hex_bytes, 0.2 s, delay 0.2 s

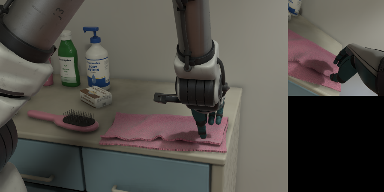R 127 423 822, 8 96 26, 30 -28 91, 32, tips 15 23 124, 21 71 125, 4 71 125, -13 71 122. Camera 1305, -1 38 92, 100 4 0

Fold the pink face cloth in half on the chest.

80082A854800800800A48800800800800800800800800800800800800
